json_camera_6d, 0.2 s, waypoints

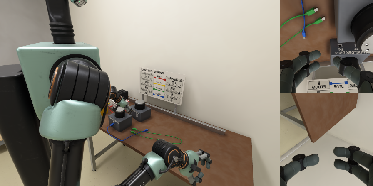R 258 308 535, 75 49 45, 47 -87 18, 23, tips 0 -20 129, 12 19 131, -12 20 131. L -87 137 1053, 43 60 68, -62 -36 70, 22, tips 0 20 146, 12 -19 147, -12 -20 147. Base. Camera 717, 2 -93 -38
{"right": {"position": [0.258, 0.308, 0.535], "rotation": [-0.473, -0.076, 0.878, 0.468, -0.866, 0.177], "gripper": 0.023, "thumb": [0.000, -0.020, 0.129], "index": [0.012, 0.019, 0.131], "middle": [-0.012, 0.020, 0.131]}, "left": {"position": [-0.087, 0.137, 1.053], "rotation": [-0.660, 0.719, -0.219, -0.620, -0.355, 0.700], "gripper": 0.022, "thumb": [0.000, 0.020, 0.146], "index": [0.012, -0.019, 0.147], "middle": [-0.012, -0.020, 0.147]}, "base": [0.000, 0.000, 0.000]}

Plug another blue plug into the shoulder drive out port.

{"right": {"position": [0.259, 0.309, 0.536], "rotation": [-0.473, -0.076, 0.878, 0.468, -0.865, 0.178], "gripper": 0.023, "thumb": [0.000, -0.020, 0.129], "index": [0.012, 0.019, 0.131], "middle": [-0.012, 0.020, 0.131]}, "left": {"position": [-0.027, 0.139, 1.058], "rotation": [-0.698, 0.690, -0.195, -0.556, -0.350, 0.754], "gripper": 0.023, "thumb": [0.000, 0.021, 0.146], "index": [0.012, -0.019, 0.147], "middle": [-0.012, -0.019, 0.147]}, "base": [0.000, 0.000, 0.000]}
